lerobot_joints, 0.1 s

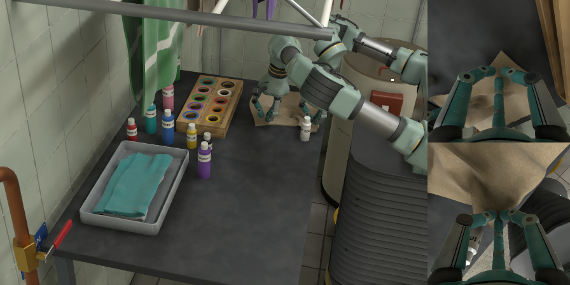R joints 101 20 -77 116 -122 127 52, 397 -42 31, 7 0 -100, -100 -1 -7, 8, tips 0 -13 145, 10 5 145, -10 6 145. L joints 115 5 -107 79 -99 95 41, 544 -23 28, 15 1 -99, 99 1 15, 13, tips 0 14 147, 13 -8 147, -13 -7 147. Torso joints 54. Base. Camera 341 1556 1027, 19 -80 -57, -97 -25 3
{"right_j1.pos": 100.6, "right_j2.pos": 20.0, "right_j3.pos": -76.9, "right_j4.pos": 115.5, "right_j5.pos": -122.4, "right_j6.pos": 126.5, "right_j7.pos": 52.2, "right_grip.pos": 5, "right_thumb_x.pos": 0.0, "right_thumb_y.pos": -12.8, "right_thumb_z.pos": 145.4, "right_index_x.pos": 9.6, "right_index_y.pos": 5.4, "right_index_z.pos": 145.1, "right_middle_x.pos": -10.1, "right_middle_y.pos": 5.5, "right_middle_z.pos": 145.2, "left_j1.pos": 115.4, "left_j2.pos": 5.4, "left_j3.pos": -106.7, "left_j4.pos": 78.5, "left_j5.pos": -99.1, "left_j6.pos": 95.3, "left_j7.pos": 40.6, "left_grip.pos": 9, "left_thumb_x.pos": 0.0, "left_thumb_y.pos": 13.9, "left_thumb_z.pos": 146.7, "left_index_x.pos": 12.6, "left_index_y.pos": -7.5, "left_index_z.pos": 146.8, "left_middle_x.pos": -12.7, "left_middle_y.pos": -6.7, "left_middle_z.pos": 146.7, "t1.pos": 53.9, "forward.pos": 0.0, "left.pos": 0.0, "turn_left.pos": 0.0}

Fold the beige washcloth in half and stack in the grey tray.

{"right_j1.pos": 99.9, "right_j2.pos": 19.9, "right_j3.pos": -77.1, "right_j4.pos": 116.0, "right_j5.pos": -122.9, "right_j6.pos": 126.0, "right_j7.pos": 52.8, "right_grip.pos": 8, "right_thumb_x.pos": 0.0, "right_thumb_y.pos": -14.6, "right_thumb_z.pos": 146.8, "right_index_x.pos": 11.9, "right_index_y.pos": 6.9, "right_index_z.pos": 146.5, "right_middle_x.pos": -12.3, "right_middle_y.pos": 7.2, "right_middle_z.pos": 146.6, "left_j1.pos": 115.0, "left_j2.pos": 5.4, "left_j3.pos": -106.8, "left_j4.pos": 78.9, "left_j5.pos": -99.4, "left_j6.pos": 94.8, "left_j7.pos": 41.2, "left_grip.pos": 9, "left_thumb_x.pos": 0.0, "left_thumb_y.pos": 13.8, "left_thumb_z.pos": 146.7, "left_index_x.pos": 13.3, "left_index_y.pos": -7.8, "left_index_z.pos": 146.9, "left_middle_x.pos": -12.6, "left_middle_y.pos": -6.6, "left_middle_z.pos": 146.8, "t1.pos": 53.9, "forward.pos": -0.2, "left.pos": 0.0, "turn_left.pos": 0.0}
